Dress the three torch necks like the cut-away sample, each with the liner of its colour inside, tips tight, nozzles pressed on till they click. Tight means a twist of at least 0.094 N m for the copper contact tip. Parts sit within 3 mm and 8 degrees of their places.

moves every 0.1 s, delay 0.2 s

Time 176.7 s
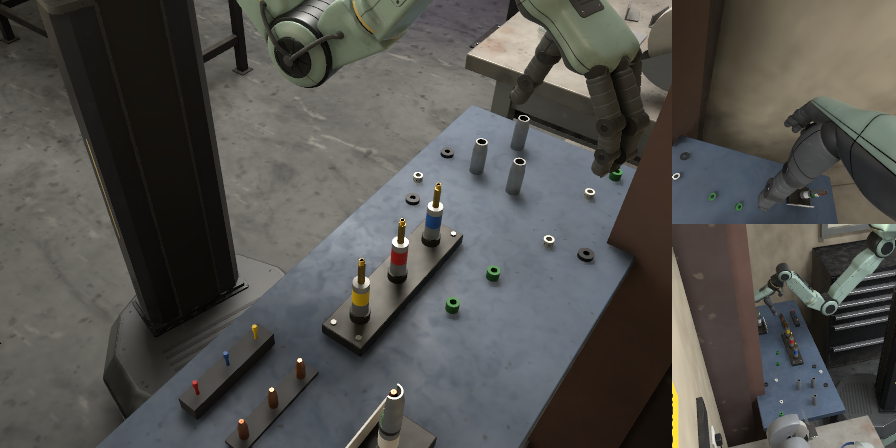C544 R565604395499600500560501420115t519487648i527625649m505626650r484626645e494609448

hold
Rm500498500
Ri497500500m500477498r500488501
Ri495500500m501448482r500451492
Ri493500499m502435455r502430465
Rm502453449r503439438
Rm502479463r504471444
Rm501495486
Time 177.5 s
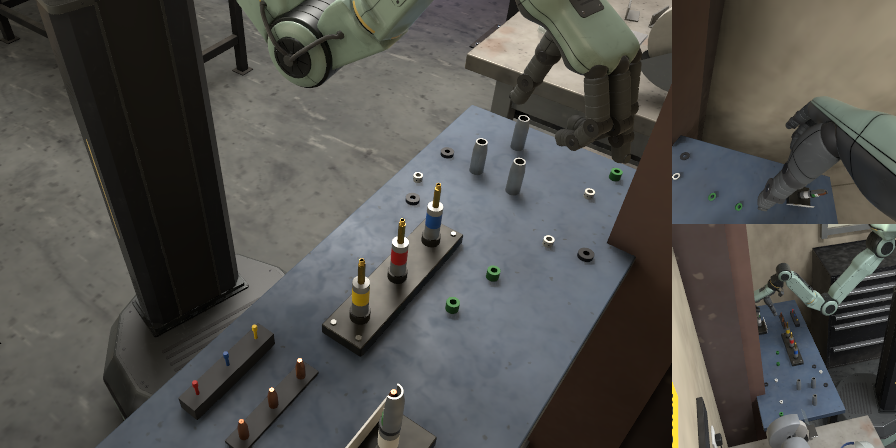C544 R565604395499600500560501420087t519487648i521622649m506563619r484564625e494609448

Rm501498492
Ri500501500m500500494
R490501497t500503501i500497500
R476502492t500507501i500494500
R463508488t500510501i500491500
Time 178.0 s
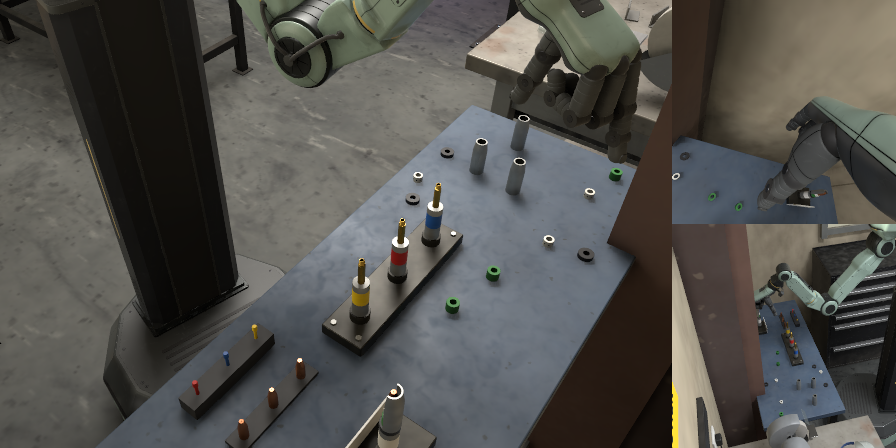C544 R565604395499600500560500420081t520487648i520621650m508552590r487548580e494609448

R455516485t500511500i500490500
R452523484t500510500i500490500
R453526484t500510500i500489500
R455527485500501501500t500511500i500489500
R457528485t500512500i500489500
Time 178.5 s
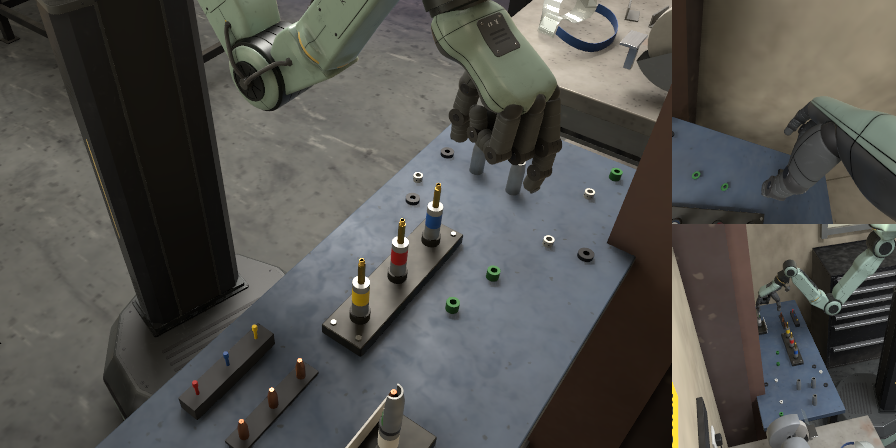C544 R543612388500600500560500420059t520502649i520606650m508553589r487548580e480618446

R457530486t500511500i500489500
R456531486500501500500t500510500i500489500
R456531487t500510500i500489500
R457532486t500510500i500489500
R458532486t500510500i500495500
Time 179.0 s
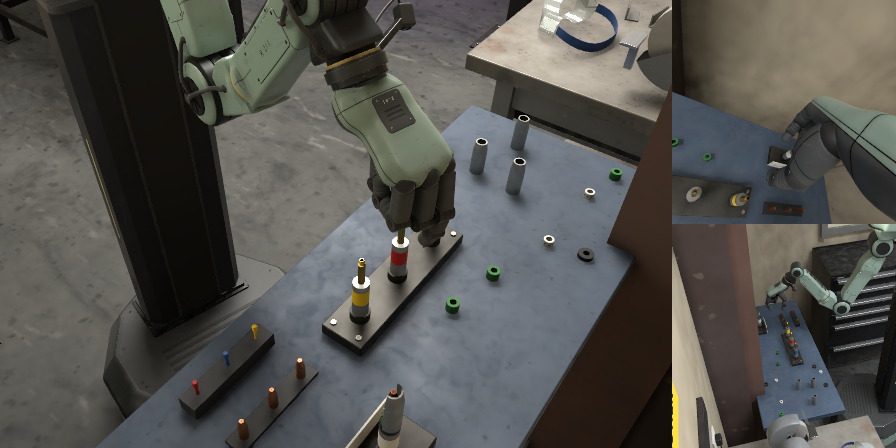C544 R519628380500600500559500419034t520518649i520589650m508553589r487548580e461628451

R458532486t500510500i500495500
R457532485500501500500t500499500r500500499
R457532485t501507498i502488497m500500499r500500498
R458531486t500501500i500498500m500500501r500500499
R458530486t500504500m500500501
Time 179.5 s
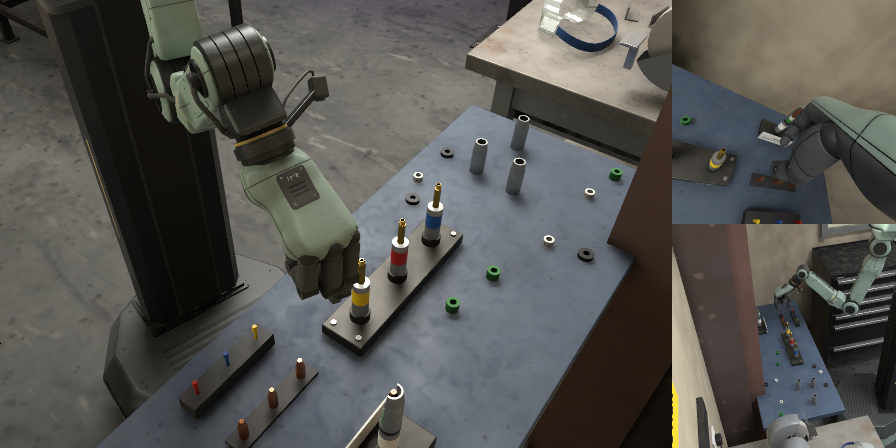C544 R495646372500600501559500419018t520529649i520579650m508553589r487548580e445634459

R457529486500501501500t499502501m500500501r500500501
R457529486t500506499i501494499m500500499r500501500
R458528486t501515496i502484495m500499496r500500497
R459526486t500501500i500501500m500500501r500500501
R465523488m500500501r500500501
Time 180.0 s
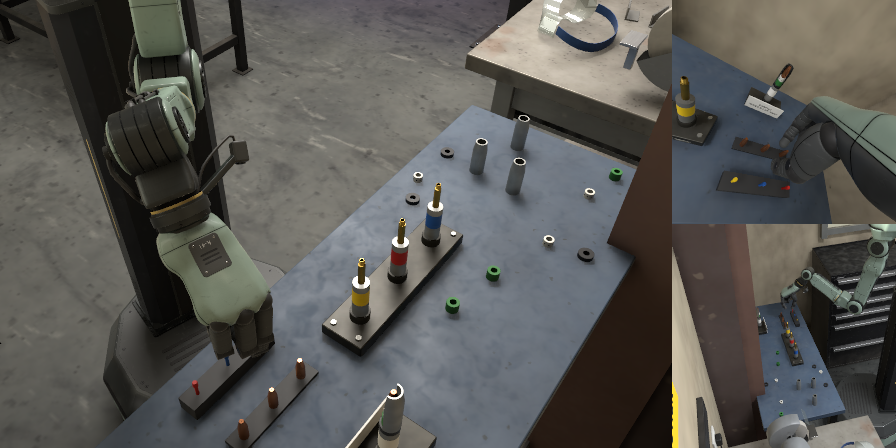C544 R472662364500600501558501419009t520536648i521574650m508553589r487549579e437636464

R473518491t499492502
R484511494499501501500
R494504498
hold
hold
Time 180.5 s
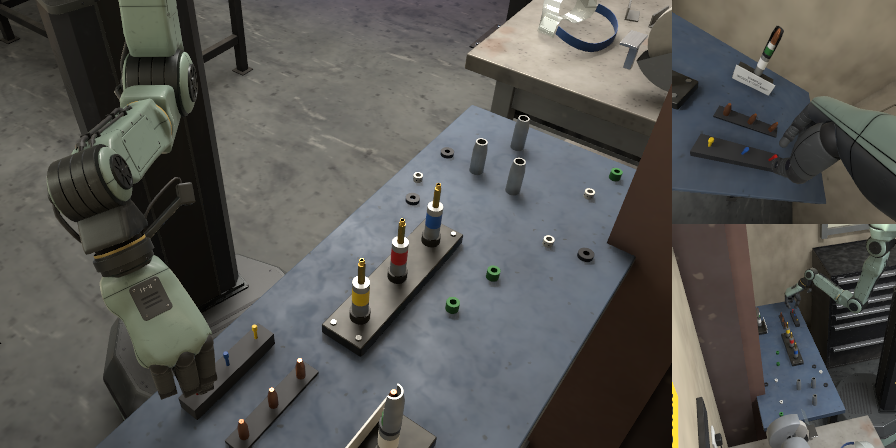C544 R457672359500600501558501418011t519535648i521577650m508552589r487549580e434636464

R501501500
R500505499
R500509499
R500511499
R500511500t500502500i500499500
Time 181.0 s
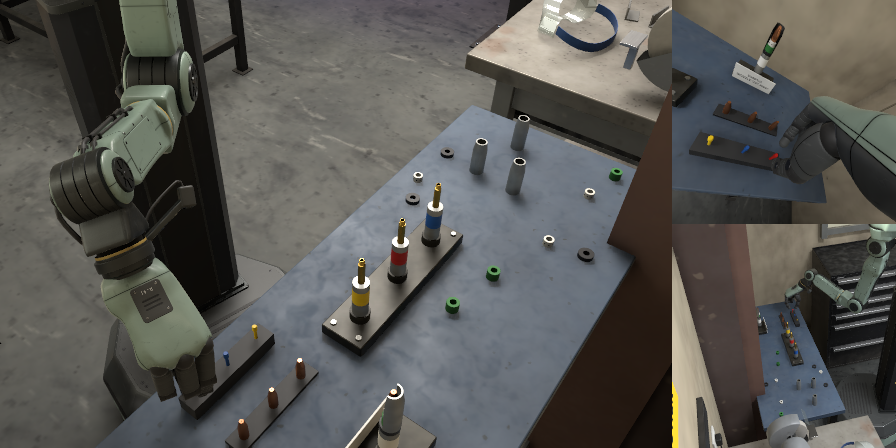C544 R457674359499600500558501418011t519534648i521577650m508552589r487549580e434636464

R500508500t500505500i500496500
R500504501
Rt500504500i500495500
Rt500504500i500495500
Ri501495500
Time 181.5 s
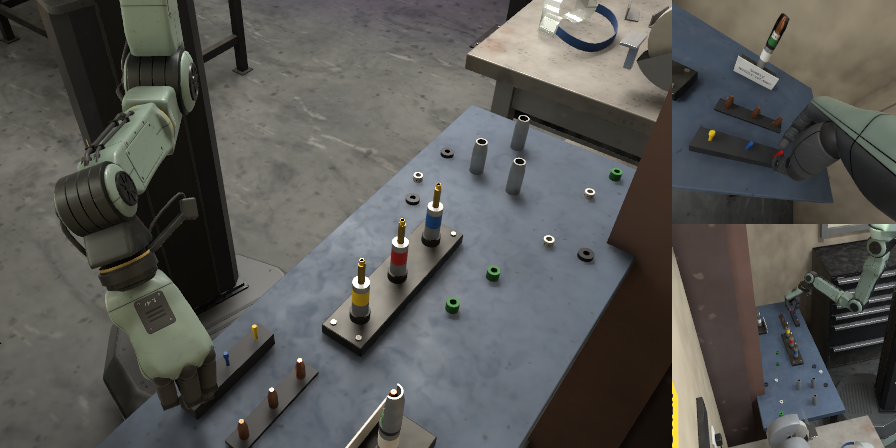C544 R457678359499600500558501418005t519539648i521574650m508552589r487549580e434636465

Rt500504500i501495500
Rt500504500i501495500
Rt500504500i500495500
Rt499500500i500499500
R500499500t500503498i500496498m500500499r500500499
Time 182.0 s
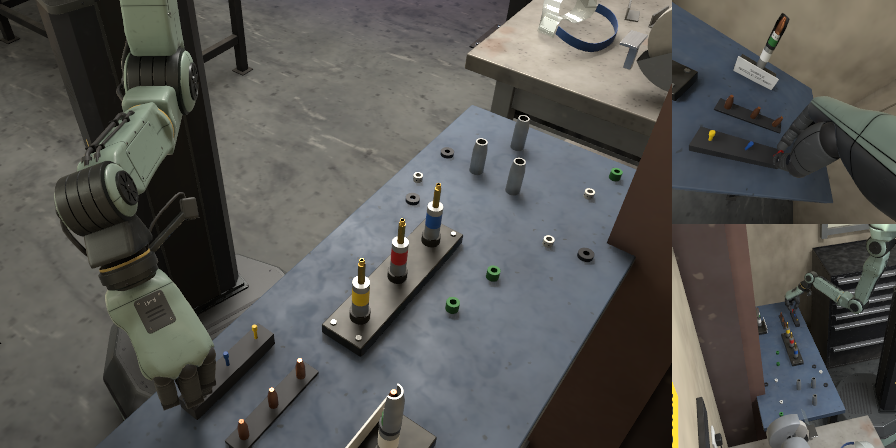C544 R457678359499600500558501418000t520543649i522567651m508552589r487549580e434636465

R500496500t501508497i501492497m500500496r500500496
R500491500t501509497
R500486499m500500496r500500496
R499483499i501492497m500500496r500500497
R499484499m500500496r500500497
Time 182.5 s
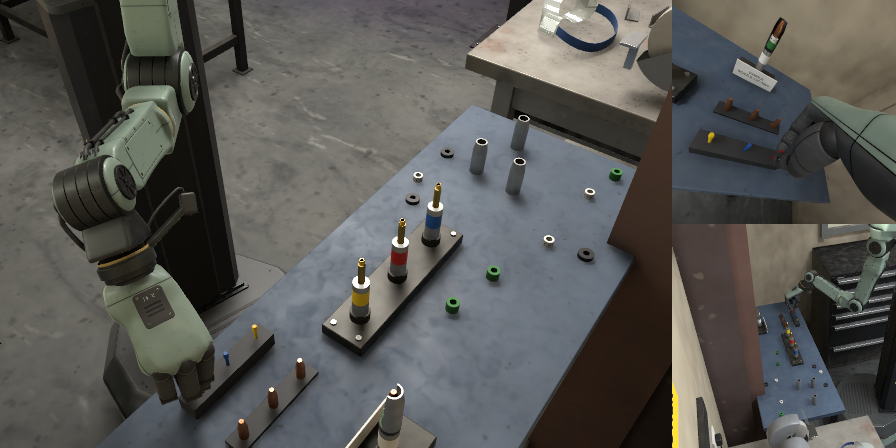C544 R457675359499600500558501418000t519544648i522566650m508552586r487549576e434636465

R500487500m500500496r500500497
Rm500500496r500501497
R500498501
Rm500500497r500501497
R500500500m500501497
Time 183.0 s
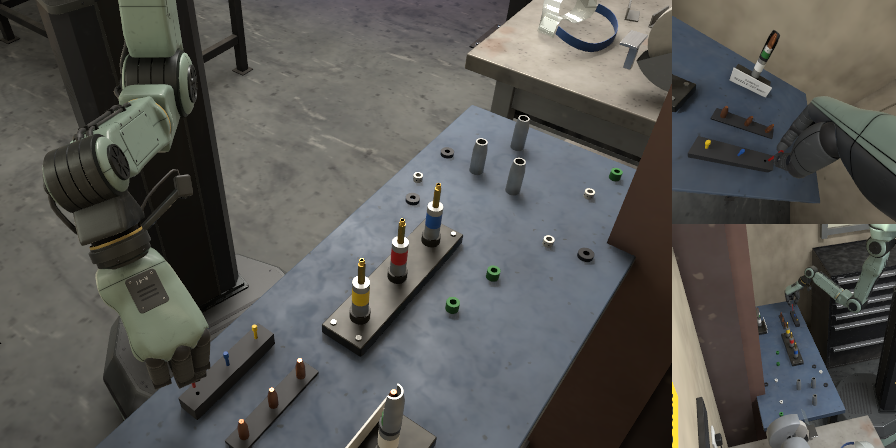C544 R457668358499600500557501418000t519544648i522565650m508553580r487549571e434636463

R502499501
R512493508t502508498m500501498r499501498
R522488517
R530484523
R535482527499500499500
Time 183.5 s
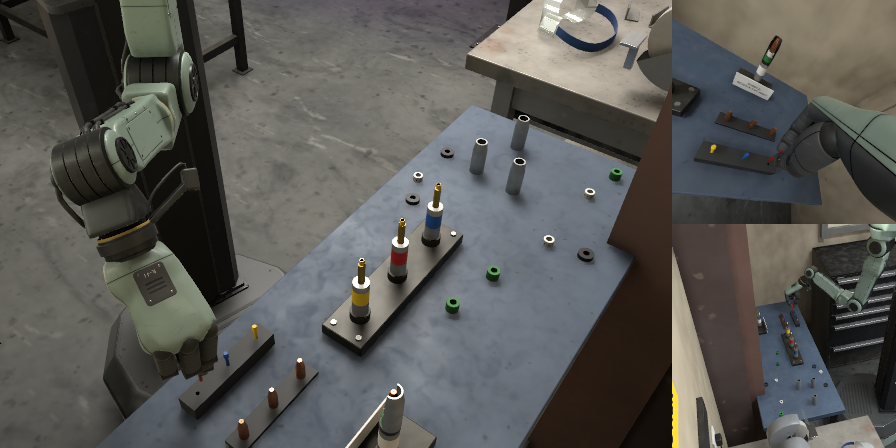C544 R460666361499600500557501418000t519544648i522565650m508554576r486551568e434636464

R536482529
R537482529
R537480528500499499500
R537479528
R536479527499500499500
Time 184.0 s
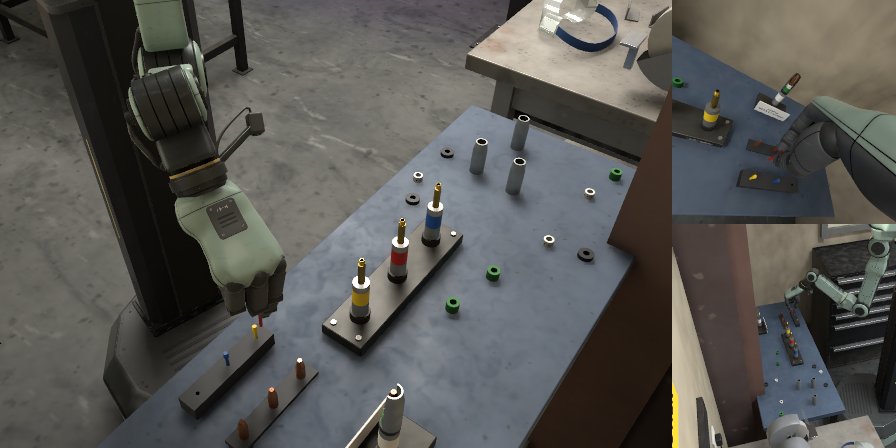C544 R479656376500600499557499418000t520544648i522565650m508554576r486551567e437637472

R536480527
R537481528
R538483529
R539485529500500499500
R540486529
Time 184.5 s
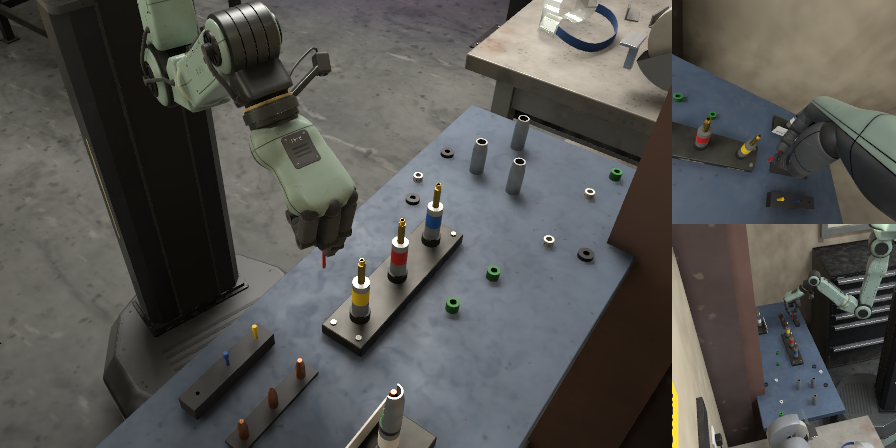C544 R500645392500600497557497418000t520544648i522565650m508554576r486551567e439637475

R539490529500499499500
R537494527
R529500521
R520505514500500499500
R510505507
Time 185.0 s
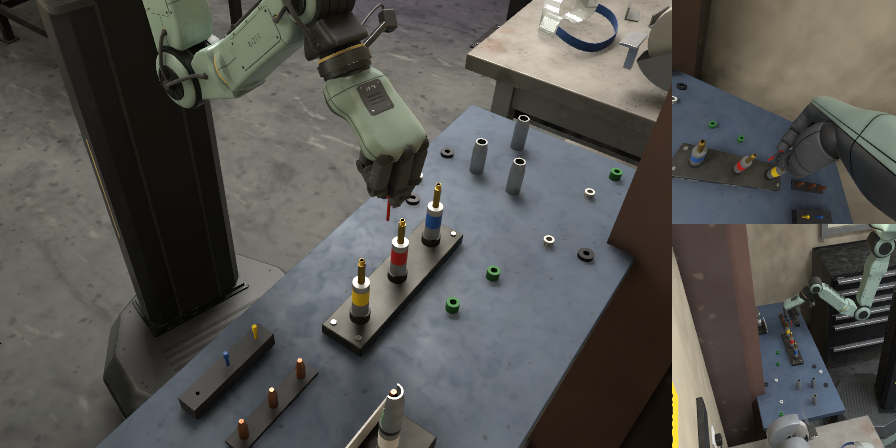C544 R521640407501600496558496418000t520544648i522565650m508554576r486551567e445637475

hold
hold
hold
R500502499
R499503499
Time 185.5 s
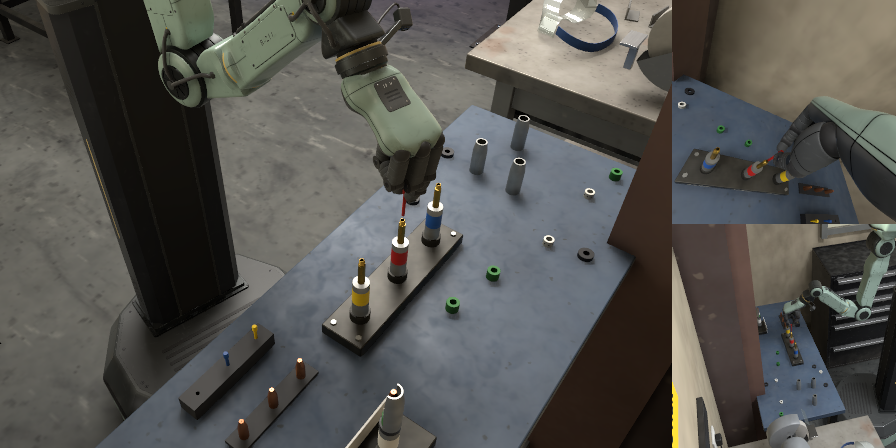C544 R524641410502600496557496418000t520544648i522565650m508554576r486551567e446637475

R499504499
R500504499
R500504500
R500503500
R500502500
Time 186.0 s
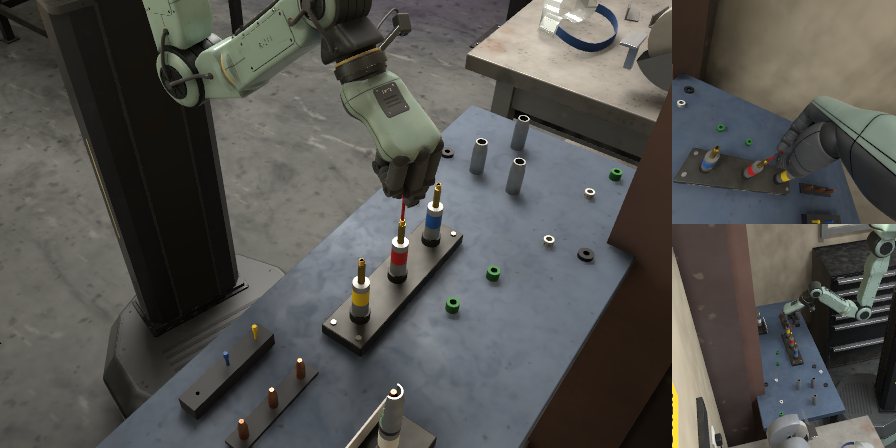C544 R524643409502600496557496418000t520544648i522565650m508554576r486551567e446637476

hold
hold
hold
R500509500
R500518500t501506498i501495498r500501500
R500521500t500502499i500498499r500501500
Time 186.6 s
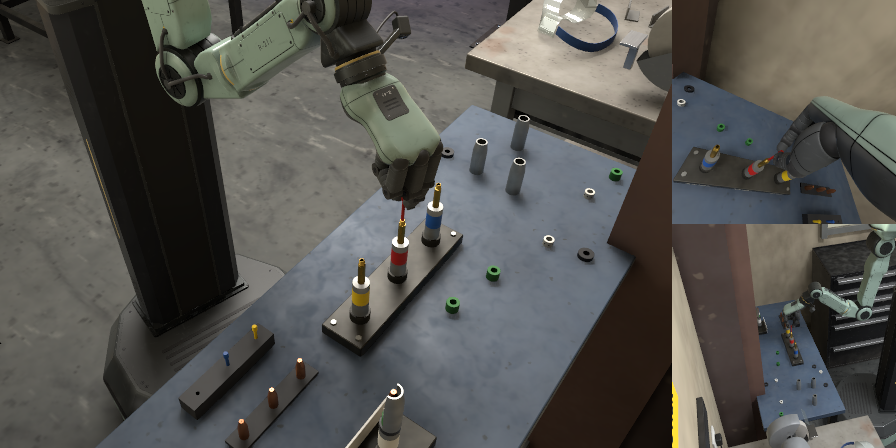C544 R524644409502600496557496418000t520544648i522565650m508554576r486551567e445637476

R500518501t500499500i500501500r500499500
R500510501r500499500
Rt500499500i500501500
Rt500499500
R500497499t500497500i499503500
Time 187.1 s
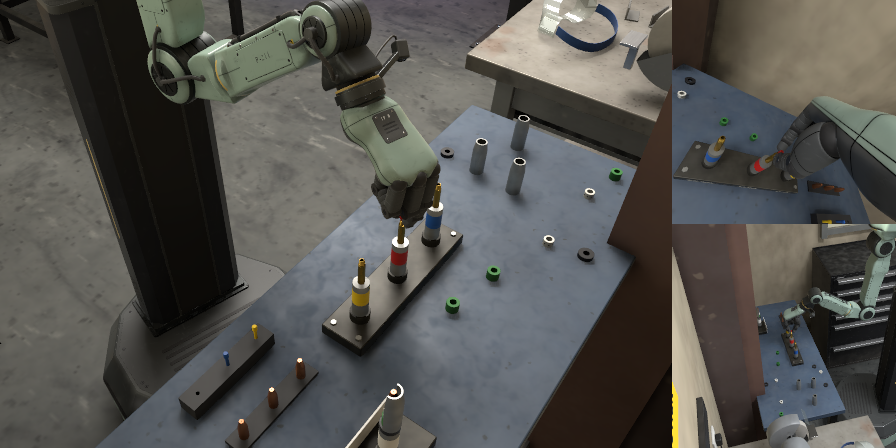C544 R524653409502600496557496418000t519543648i522567650m508554576r486551567e441638479

R496485498t500495500i499507500m500499503r500499504
R490475494t500498500i499503500m500499506r500499506
R475481486501500501500t500496500i499505500m500497507r501498507
R461494479t500495500i499505500m500499507r501499507
R455506476501499501500t500496500m500501505r500499506
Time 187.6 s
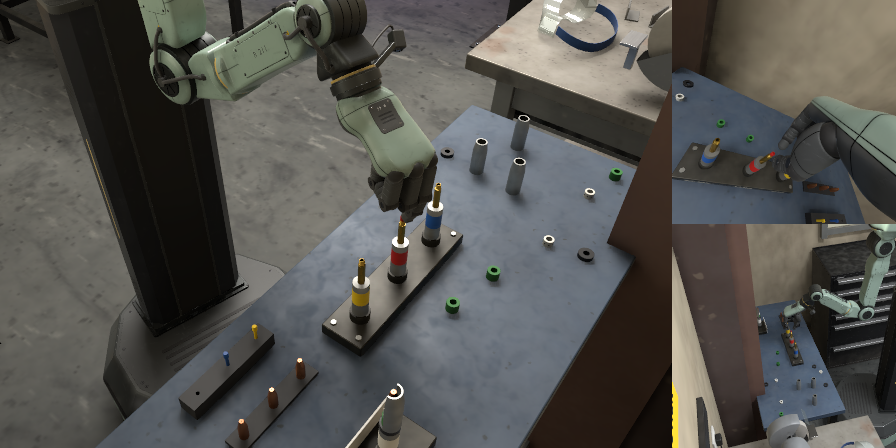C544 R522647408502600496557495418005t519539648i521572650m508553579r486550571e442637478

R455513475501499501500m500501505
R456520475501500501500m500500503r500500502
R458523476501500501500i500501500m500500503r500500501
R457525476
R458525476500500501500
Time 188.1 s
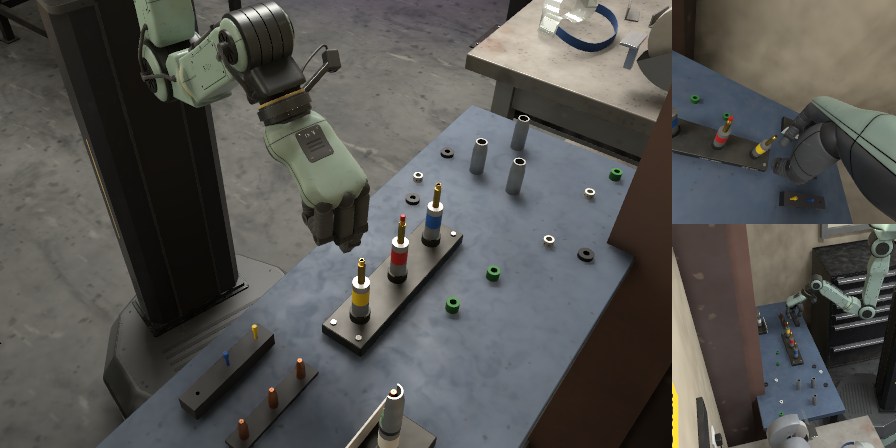C544 R499651395501600498559498419011t519535648i521577650m508552588r486548579e437638480

R461526478501500501500
R467527481
R477526487
R486523493
R494513497
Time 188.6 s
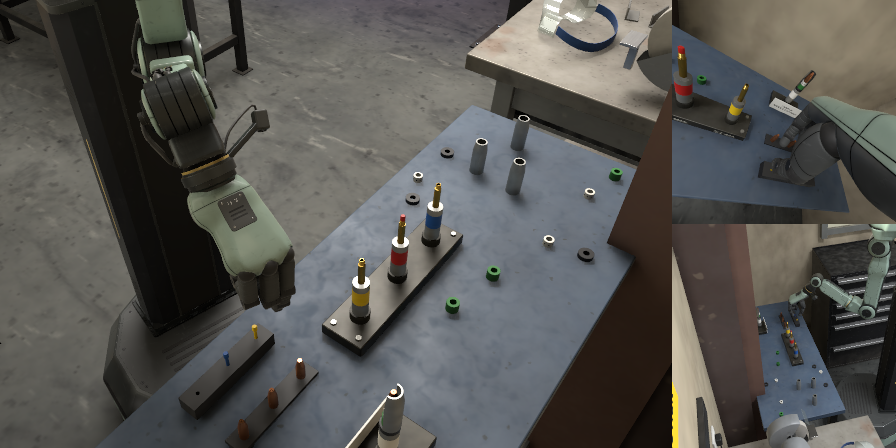C544 R477665383501600501559500419012t519535648i521578650m508553589r486548579e434638482

R499504499
hold
hold
R500505500
R500510499
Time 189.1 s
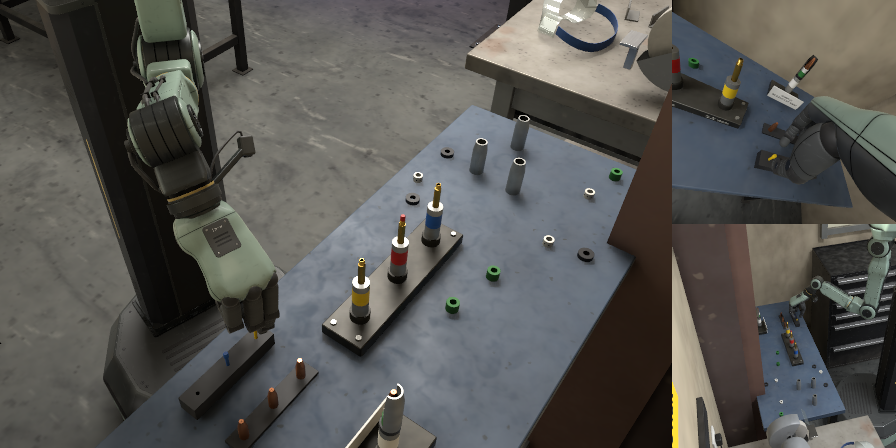C544 R474671381500600500559500419012t519535648i521578650m508553589r486548579e434638483

R501514499
R501514499i500499500
R500510500t500504500i500495500
R500505500
Ri500495500
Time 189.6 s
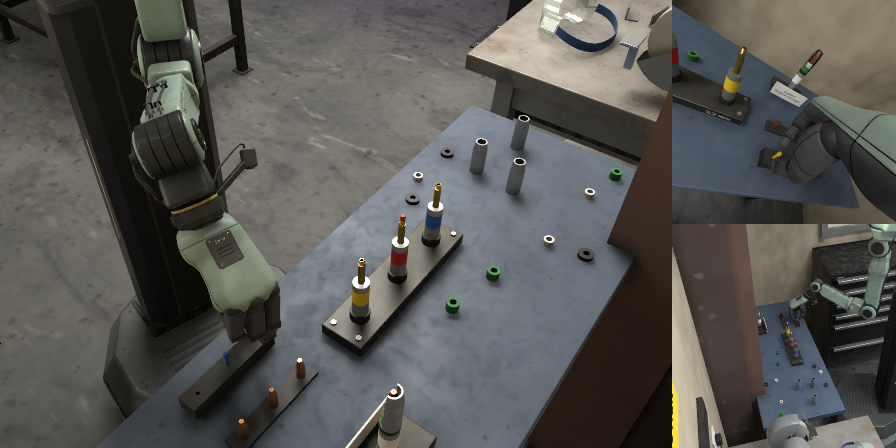C544 R474677381500600500559500419012t519535648i521578650m508553589r486548579e434638484

Rt500503500i500495500
Rt500503500i501495500
Ri501495500
Rt500503500i501495500
Rt500503500i500495500
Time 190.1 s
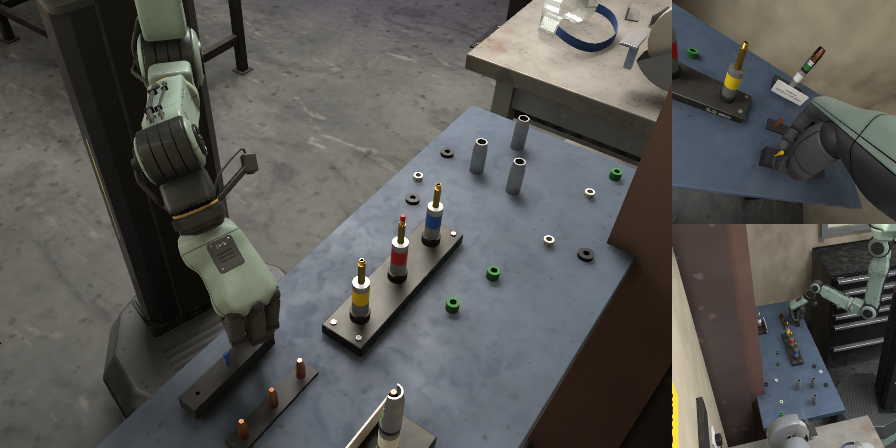C544 R474678381500600500559500419003t519540648i521570650m508553589r486548579e434638484

Rt500503500i500495500
Rt500499500i500498500
R500496501t501503499i501495498m500500499r500500499
R500490501t501508498i502492497m500500496r500500497
R500485500i501492497r500500496
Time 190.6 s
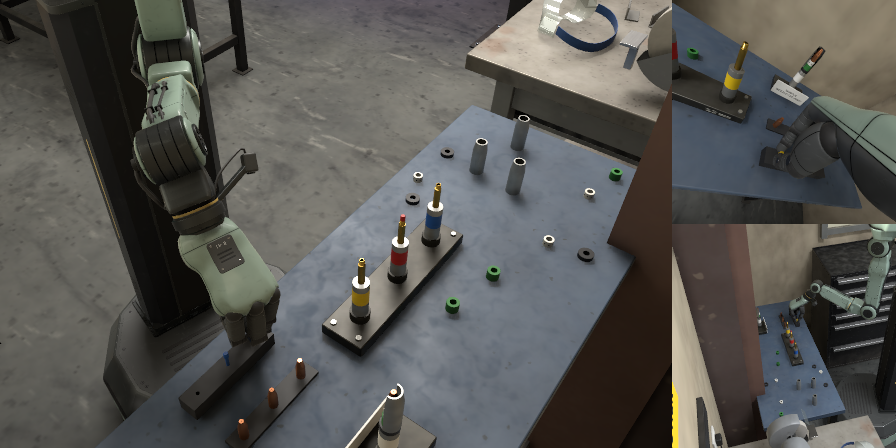C544 R474678381500600500559500419000t519542649i522565651m508553589r486548579e434638484

R500483500t501510497m500500496
R500484500i501492497m500500496r500500497
R500488500m500500496r500500497
R500493500t502508498m500500496r500501497
Rt502505499i501494498m500500496r500501497
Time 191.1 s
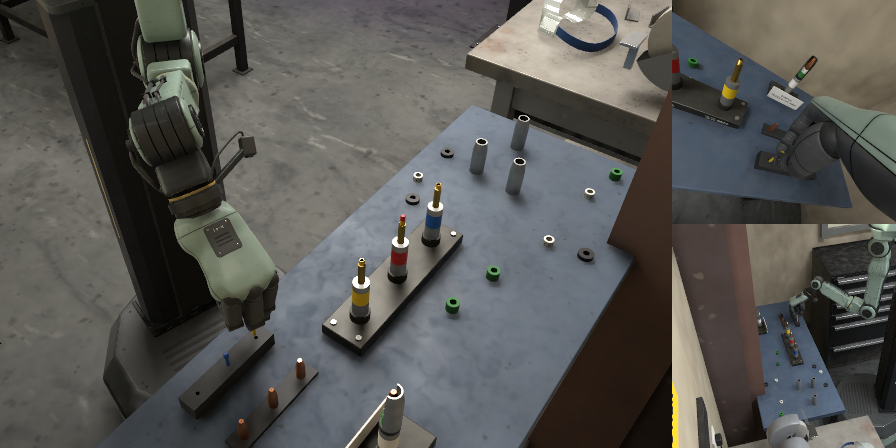C544 R474670381500600500559500419000t519544648i522564650m508553584r486548575e434638483

Rt501502500i500496499r500501497
Rm500501500r500501499
R502498501t501504499m500500502
R511489503r500500502
R523478506500501500500
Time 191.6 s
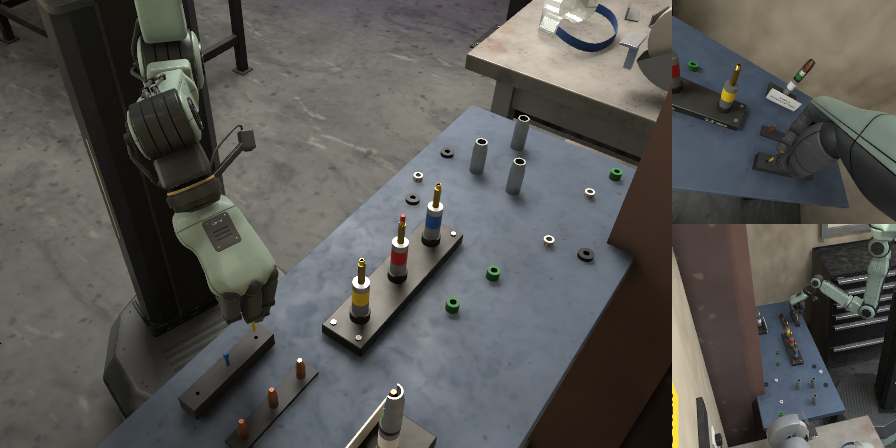C544 R474669381500600500559500419000t519542649i522565650m508553579r486550570e434638482

R532469508m500500501
R537465510499501499500t502505498i501495498
R538463510t502506498i501494498m500500499r500501499
R538463509500501499500t502507498i501493498m500500498r500501498
R539466510500501498500m500500497r500501497
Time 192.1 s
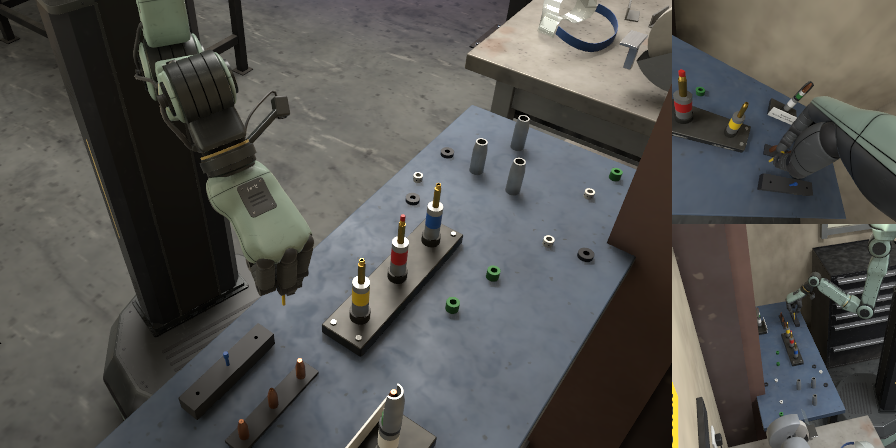C544 R487656384500600499558499418000t519543648i522565650m508553581r486550572e436638478

R538472512500501498500t502508498i502491497m500501497r500501497
R531486510m500501497
R523498507r500501498
R512503504500500500500t502509498i501492497
Rt501508498i500494498m500500499
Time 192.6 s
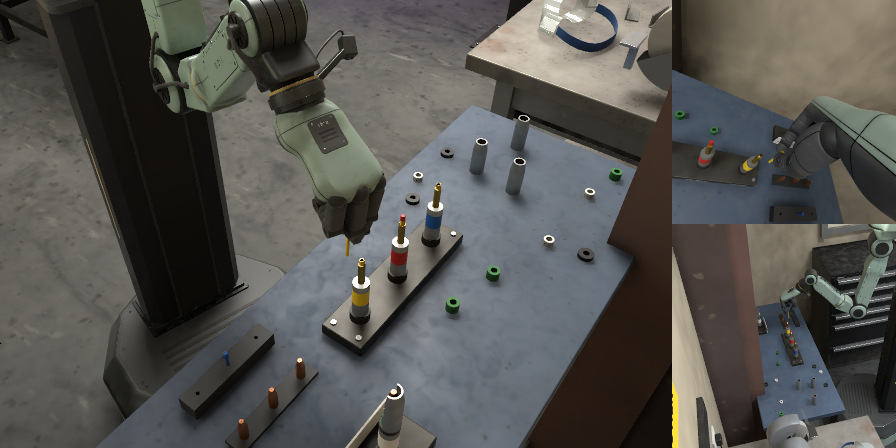C544 R507640390502600498556497417000t519543648i523564650m508554577r486551569e445636469

R499500500500500499500t502505499i500496499m500500501r500500501
R499500500t501504499i500497499m500499503r500499502
R500501500t502503499m500499504r500498503
R500503500498500499500t501503499r500498503
R499504499497500498500m500500502r500499503
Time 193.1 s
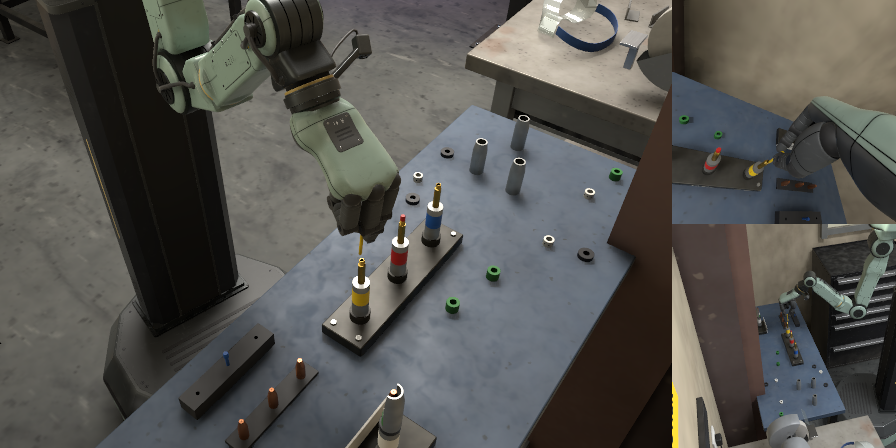C544 R510641391502600498556497417000t520543648i522565651m508554577r486552569e445636469

R499505499
R499505499499500499500
R500505500
R500504500
Rt501505499i501495499m500500501
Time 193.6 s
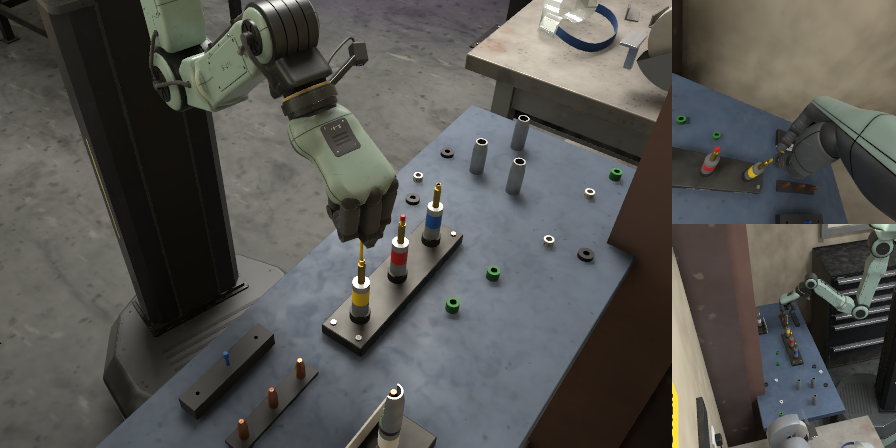C544 R510643390504600495556493417000t520543648i522565650m508553581r486550572e443637472

Rt501506499i501494498m500500499r500500499
R500501500t500502500
Rt500503499i501496498
Rt500504499i501495499m500500499r500501498
Rt500505498i501495498m500501498r500501498
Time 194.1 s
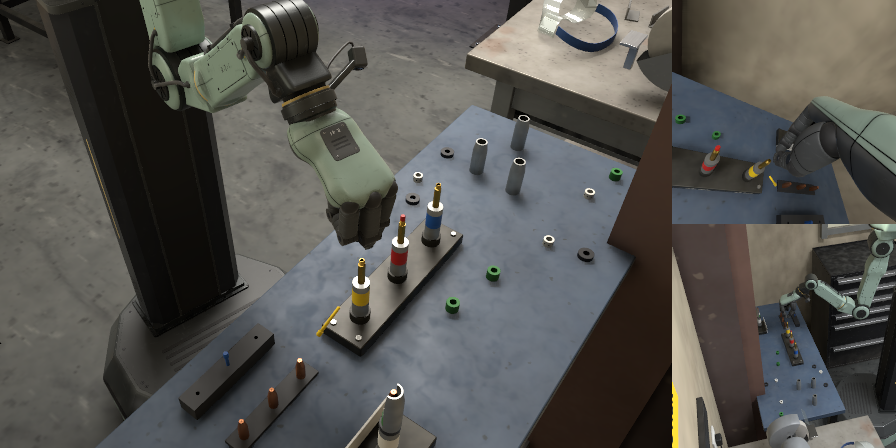C544 R510644390505600495556493417000t520546648i523561649m508553580r486550572e443637473

Rt500506498i501493498m500501497r500501497
Rt500507498r500501498
Ri501493498m500500498r500501498
hold
hold
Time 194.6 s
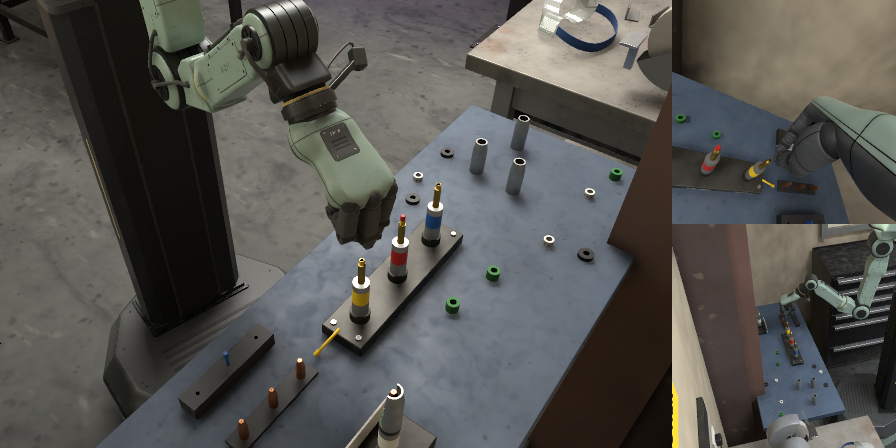C544 R510645390505600495556493417000t520546648i523561650m508554577r486551569e443637473

hold
R500496500
R500493500
R500495500
R500498500
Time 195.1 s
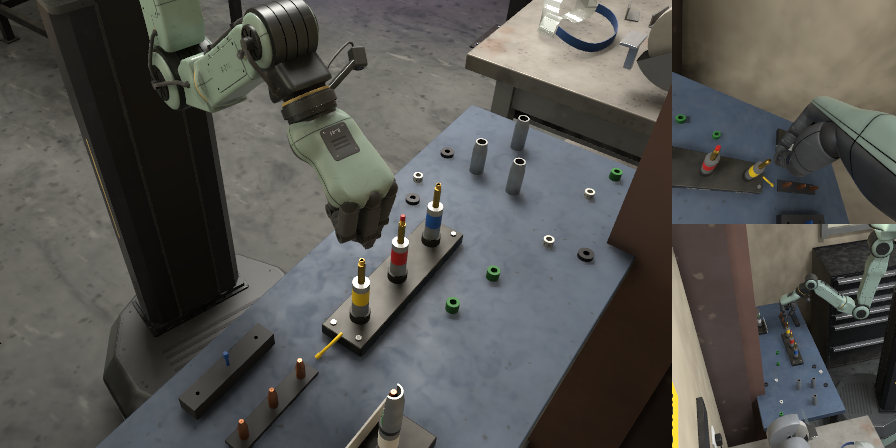C544 R510644390505600495556493417000t520546648i523560650m508554576r486552567e443637473

hold
hold
R499498500
R499496500t500502499i500499499m500499503r500499502
R499492500t500494500i498509500m500500507r500499506
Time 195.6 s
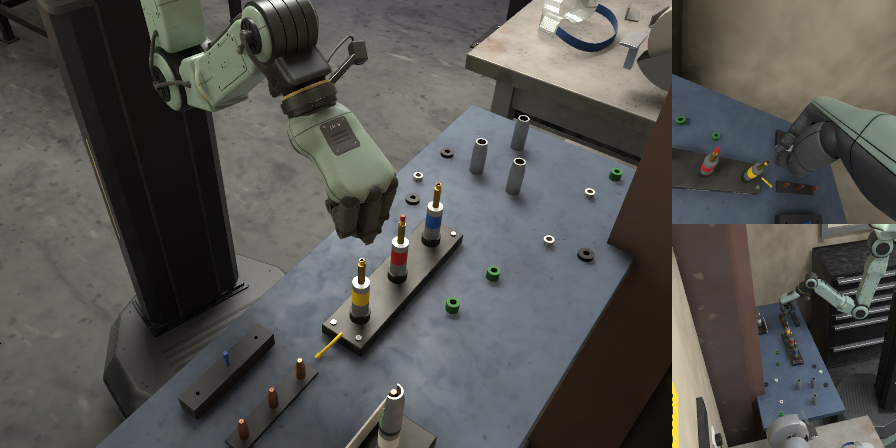C544 R510642390505600495556493417000t520546648i523560650m508554576r486552567e443637472

R500490500t500489501i498514500m500499512r500497511
R500493500i498516501m500499509
Rt500493501r500499506
Ri499505500m499500502
Rr500500501
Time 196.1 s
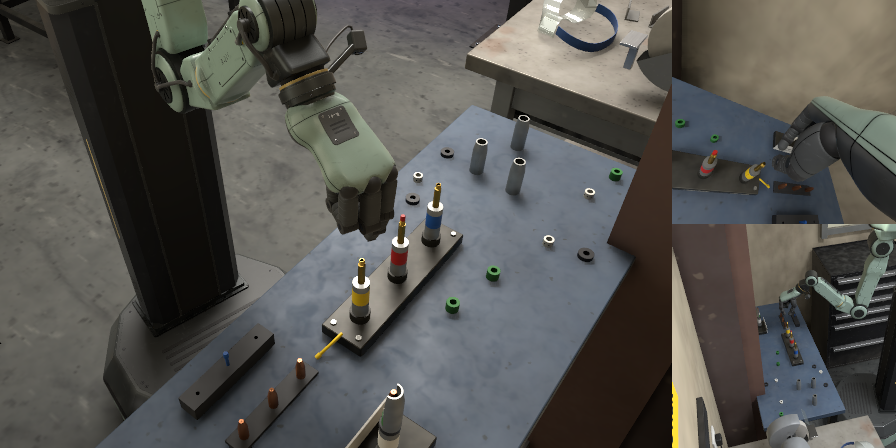C544 R510639390505600495556493417006t520537649i521573650m508552587r486549577e445636470

R499502499t500503500i500497500m500500501
R495512495500498501500t500505499i500497499
R490525491501495501500t500509498i501493498m500500497r500500497
R487536488501493501500t500501500i500499500m500500501r500499500
R487544488501492502500t500501500i500499500m499500500r500499500
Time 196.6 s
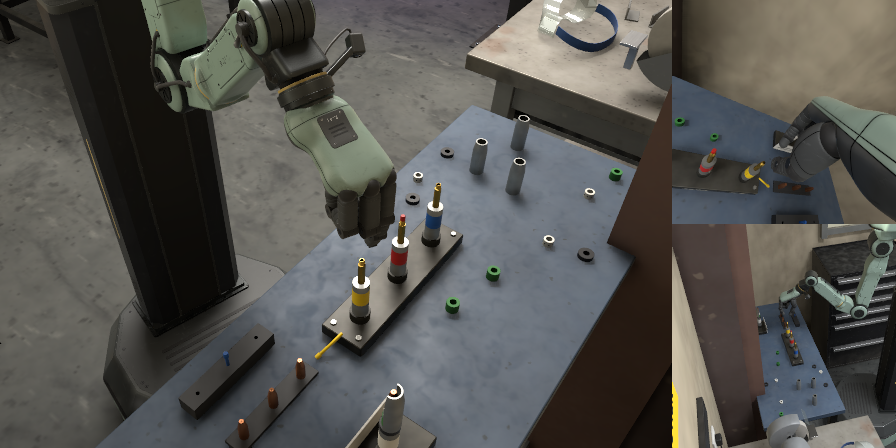C544 R509641390504600495557494418008t520537649i521576650m508552589r486549580e444636471

R488547489501491502500t500503499i500496499m500500498r500500498
R488547489501491501500t500498500i500502500m500500501r500501501
R487547488501491501500t500501500i500499500m500500501r500501501
R487546488501492502500t499496501i499504501
R490537490501495501500t500500501i500501500
